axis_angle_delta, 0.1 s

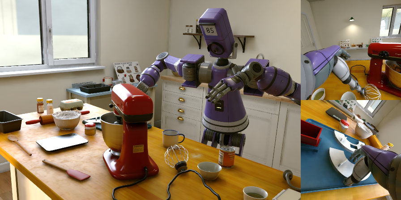R 215 -544 29, 2 -2 -100, 78 -62 3, 69, tips 15 5 125, 24 90 126, 6 89 125, -10 40 66. L 559 127 317, 32 -54 -78, -94 -7 -34, 96, tips 15 12 123, 21 -105 125, 4 -106 126, -12 -107 122. Base. Camera 1708 510 587, -84 -49 -23, -51 86 3

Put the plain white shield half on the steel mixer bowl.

right position: 0.0 0.0 -0.8; rotation: -0.91 0.29 0.30 0.1; gripper: 6.7; thumb: 0.0 -0.1 0.0; index: 0.0 0.1 0.0; middle: 0.1 0.0 0.0; ring: 0.0 -0.1 0.0
left position: 0.0 0.0 0.0; thumb: 0.0 0.1 0.0; index: 0.0 -0.1 -0.1; middle: 0.0 0.0 0.0; ring: -0.1 0.0 0.0
base: 0.0 0.0 0.0
